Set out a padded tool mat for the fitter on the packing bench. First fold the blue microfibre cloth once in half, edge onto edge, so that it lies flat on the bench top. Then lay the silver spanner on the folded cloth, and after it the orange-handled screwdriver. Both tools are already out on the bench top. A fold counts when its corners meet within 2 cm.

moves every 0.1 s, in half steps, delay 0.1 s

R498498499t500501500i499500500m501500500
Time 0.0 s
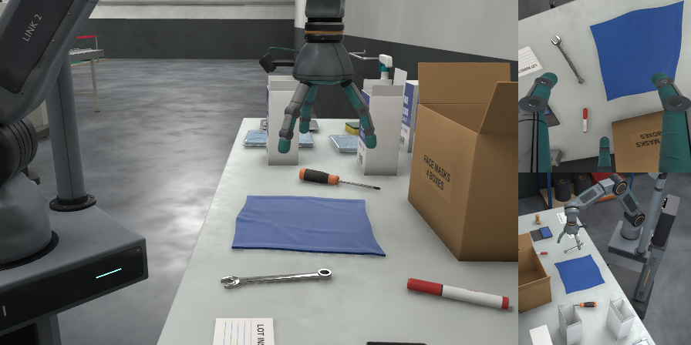C517 R524538436500600500573500568142t500418647i571541647m429541647e448456428

R496500502500502500500t500512500i490494500m510494500
R495500507500506500500
R489504516500512500500t500511499i491495499m509495499
R485506529500520500500t500507499i491495499m509495499
R479512541500530500500t500506500i490495500m510495500
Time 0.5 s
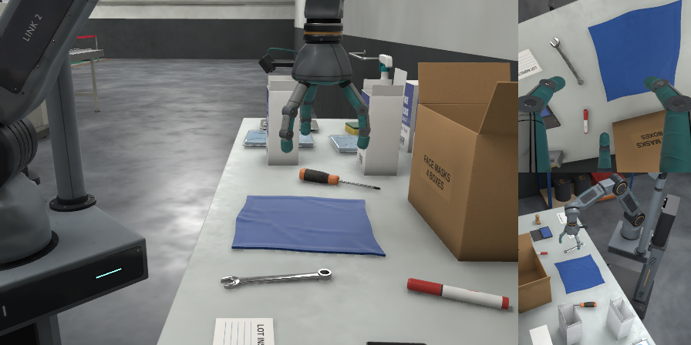C517 R523539438500600500577500564122t500431647i560535647m440535647e447456429

R474516552500538500500t500505500i490494500m510494500
R470518557500542500500t500506500i489494500m511494500
R469518559501544498500t500507500i490494500m510494500
R468518560501544498500t500508500i490494500m510494500
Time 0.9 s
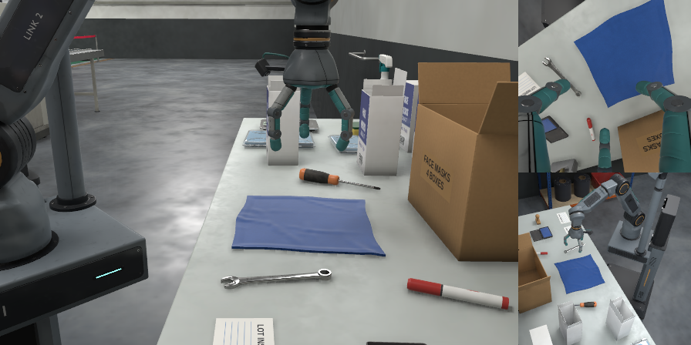C517 R519542447500600500589500545099t500438646i548528647m452528647e445455433

R468518560500544500500t500508500i490494500m510494500
R470518562502544501500t500508500i490494500m510494500
R470518562502544501500t500509500i490494500m510494500
R470518562500544500500t500509500i490494500m510494500
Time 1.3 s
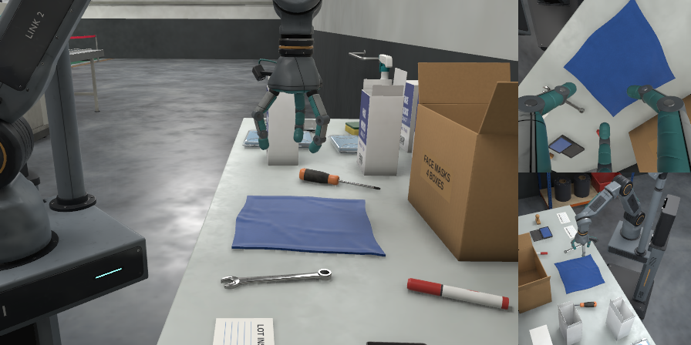C517 R514545457500600500597500523077t500447646i538522647m462522647e443454436

R468518560500544500500t500512500i490494500m510494500
R470518562501544498500t500512500i489494500m511494500
R468518560503546499500t500512500i489494500m511494500
R470518562501546498500t500512500i495497500m505497500
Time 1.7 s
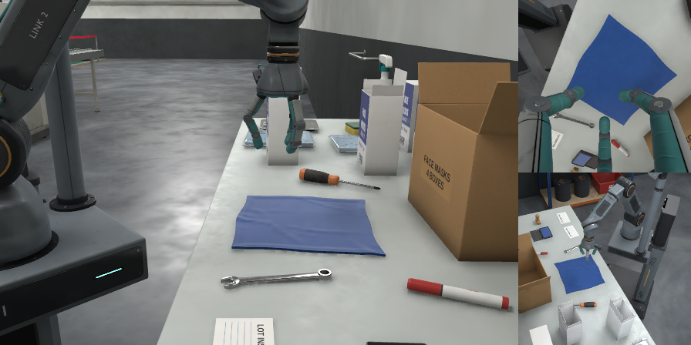C517 R508549469500600500600500493047t500462647i525514647m475514647e441455442

R470518562500544500500t500512500i495497500m505497500
R471522560500544500500t500512500
R469524559502544501500t500503498i492495497m508495497
R470528557502544501500t500513494i481489489m519489489
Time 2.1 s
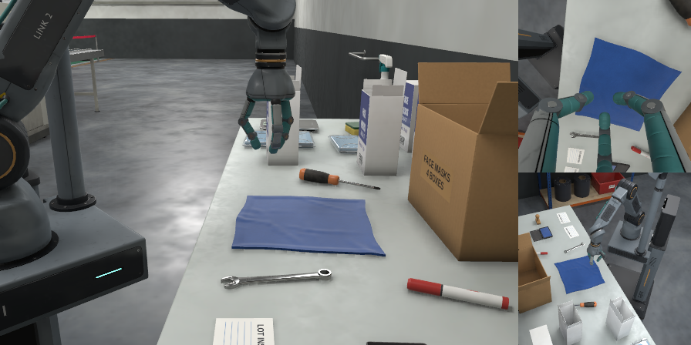C517 R503552480500600499594500466029t500476647i519511647m481511647e441456448

R471530556503544499500t500505499i494497498m506497498
R472534551501544498500t500512496i489494494m511494494
R473538549500544500500t500515494i487492491m513492491
R476538545500542500500t500495503i510506505m490506505
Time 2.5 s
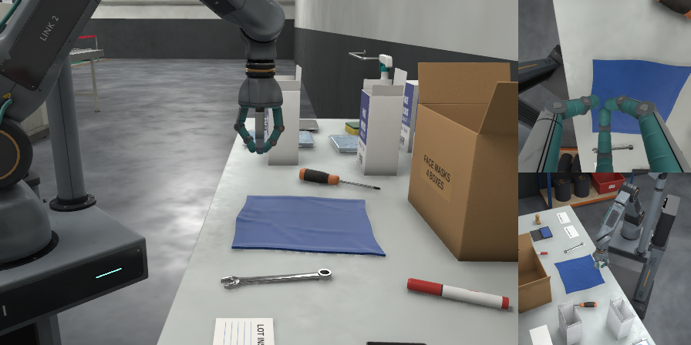C517 R498558490500600500582500442004t500486643i507504641m493504641e441458453

R480536540502538501500
R482528529503530499500
R486520520500520500500
R493508510501512498500
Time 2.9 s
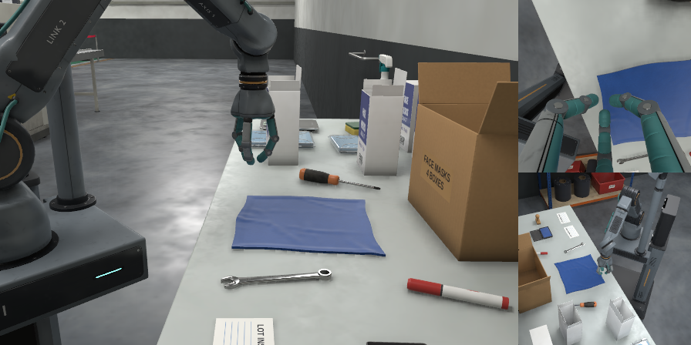C517 R495564497500600500569500427022t500480646i516509646m484509646e442459457

hold
hold
R498498499
hold
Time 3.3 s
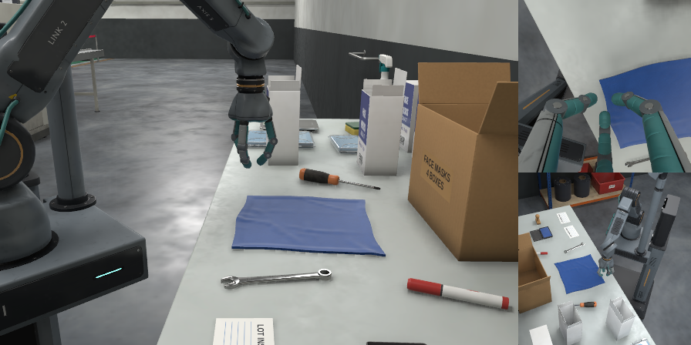C517 R495565498500600500565500424025t500479647i518510647m482510647e442460458

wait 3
R498498496
hold
hold
R499496497
hold
hold
R499506497
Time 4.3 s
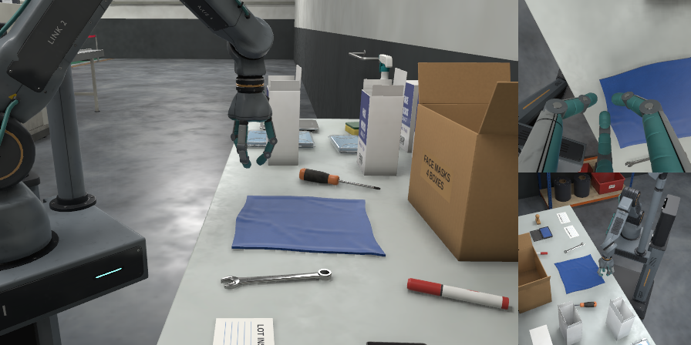C517 R494565498500600500565500424025t500479647i518510647m482510647e441460457

R500518500500498500500
R500538500
R499556502
R499570502500498500500
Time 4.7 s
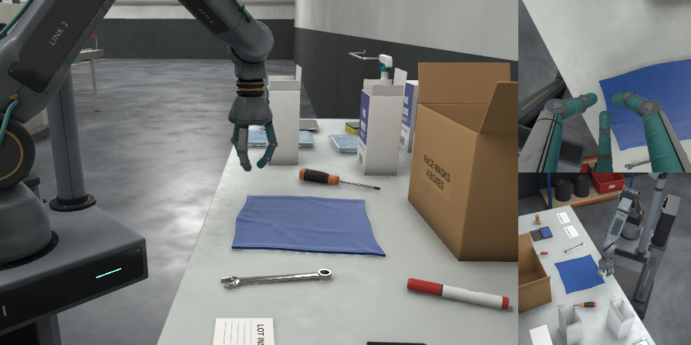C517 R495568498500600500565500424025t500479647i518510647m482510647e443461458

R499572502
R500564500500498500500
R498550499
R498536499
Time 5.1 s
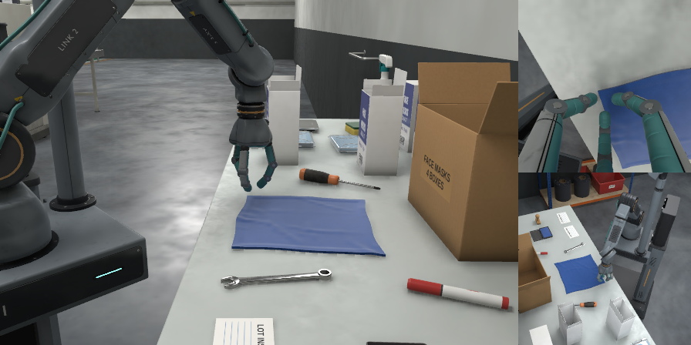C517 R495582499500600500566500425025t500479647i518510647m482510647e448467463

R498524499
R499514497
Ri501500500
Rm499500500
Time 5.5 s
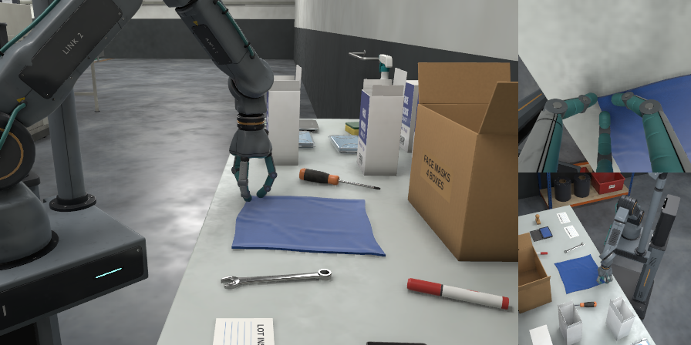C517 R495585499500600500566500425025t500479647i517510646m483510646e449468464

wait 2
R499504497t500505500i497498501m503499501
R501504496
R502504494t500505500
R502504494t500505500i496498500m504498500
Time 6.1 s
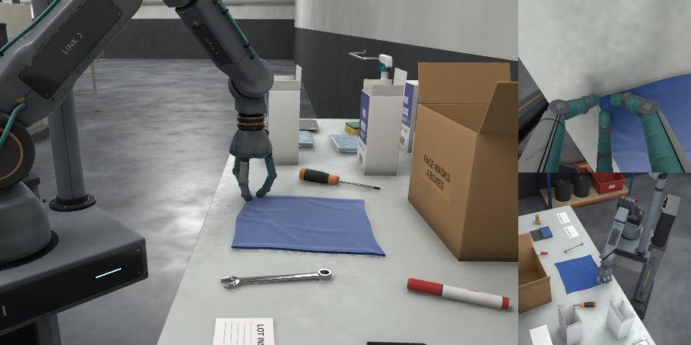C517 R495585498500600500566499425018t500484647i515508646m485508646e449468464

Rt500505500m504498500
R501504496t500505500i496499501
R502502494t500505500i497499501m503499501
Rt500505500i497499501m503499501
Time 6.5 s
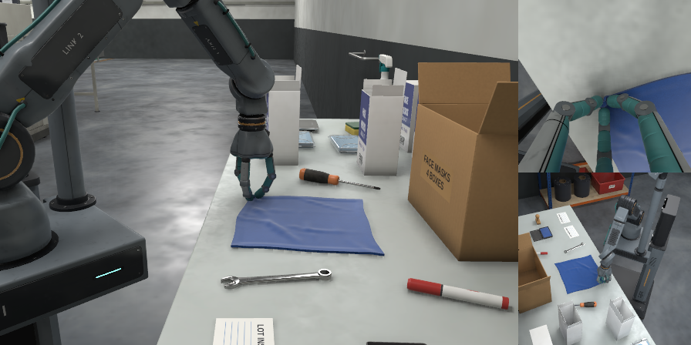C517 R495585498500600500566500425008t500489647i511505646m489506646e450468463

Rt500505500i496499501m504499501
R501504496t500506499i496498500m504498500
Ri497499500m505498500
Rt500502498i500500499m506497499
Rt500511494i489494494m511494494
Rt500520489i479488486m520489486
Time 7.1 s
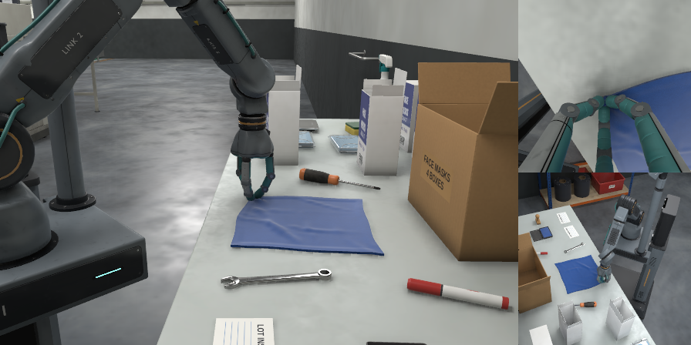C517 R496585497500600500566500425004t500490648i510505647m492504647e450468463

Rt500526485i472485479m527485478
hold
R499504497t500524485
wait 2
R502494497
R507482497
R512460496
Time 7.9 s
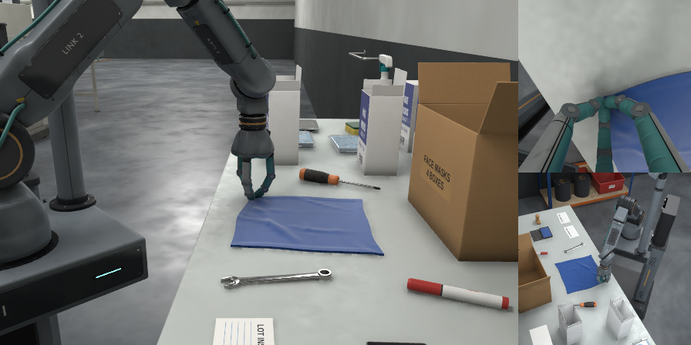C517 R496584498500600500566500425001t500493647i509505646m493504647e450468463

R517440497
R522428496
R529424496
R541424497
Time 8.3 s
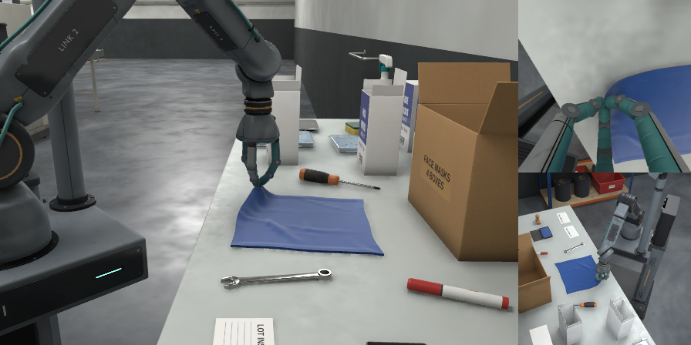C517 R500573497500600500566500425001t500493647i509505646m493504647e448465460

R550426498
R566432497
R578438496
R591450495
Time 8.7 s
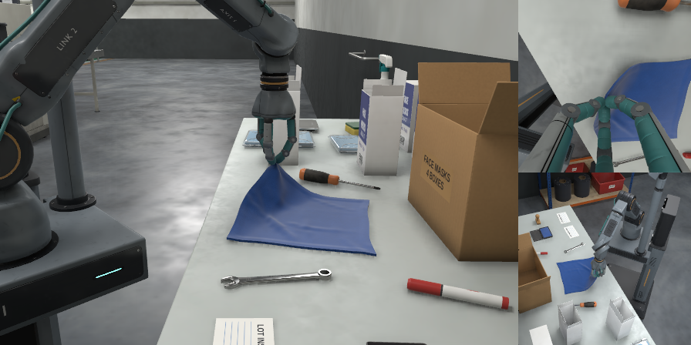C517 R511561497500600500566500425001t500493647i509505646m493504647e450466458

R598464495
R600482496
R598496495
R593510496
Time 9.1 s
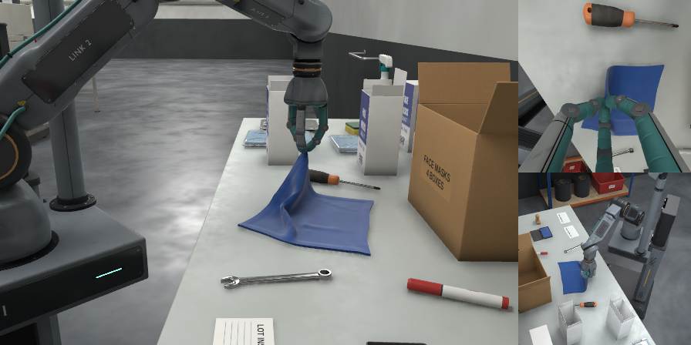C517 R526557497500600500566500425001t500493647i509505646m493504647e458473459

R588522495
R580532497
R571540496
R558546497501500498500
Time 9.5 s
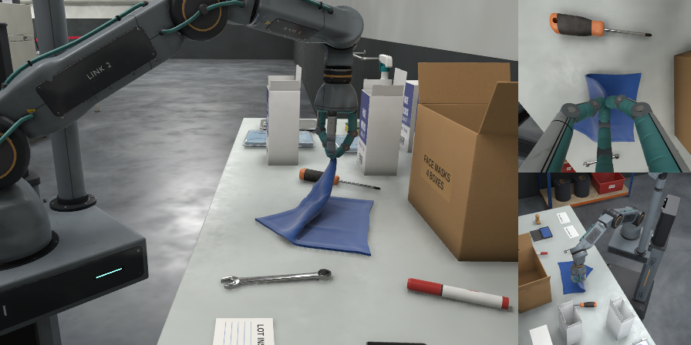C517 R541561496499600500566500425001t500493647i509505646m493504647e470488461

R551548496502500497500
R543550498503500495500
R536550498502500494500
R527542497
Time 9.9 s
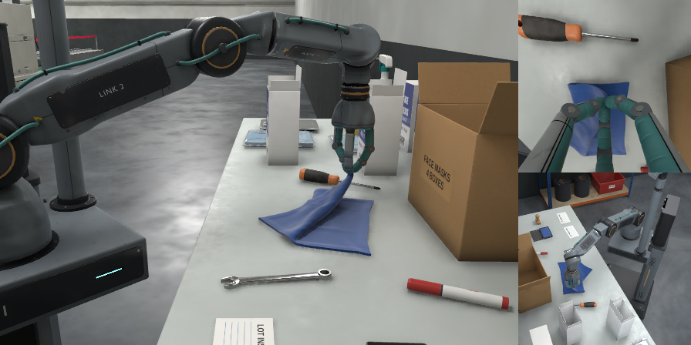C517 R550570496501600501566500425001t500493647i509505646m493504647e478503462

R518532498501500496500
R511518498
hold
R498502499501500498500
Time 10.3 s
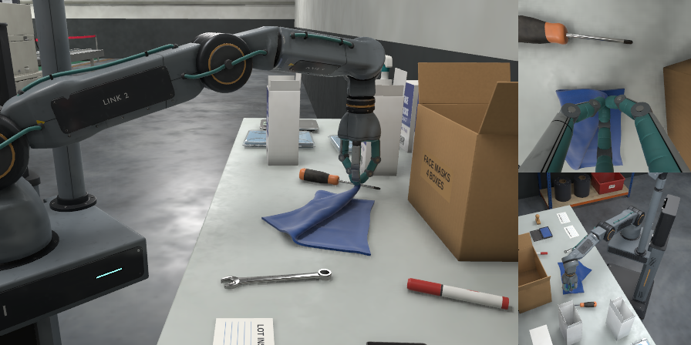C517 R554575496503600501566499425001t500493647i509505646m493504647e480510462

hold
hold
R498496499
hold
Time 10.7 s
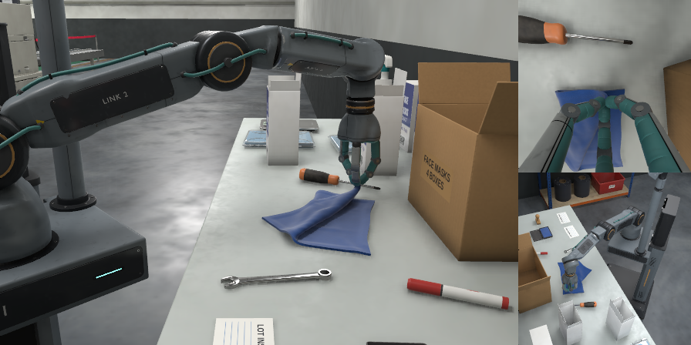C517 R554576496503600501566499425001t500493647i509505646m493504647e480509462

R499498497
R504500498501500498500
R509502497503500495500
R516508499504500491500
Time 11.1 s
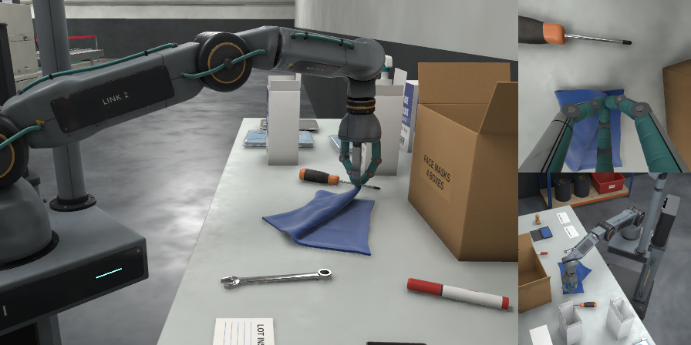C517 R555576496504600502566499425001t500493647i509505646m493504647e480510461

R518512498505500489500
R514520497
R509524497501500498500
R503526499
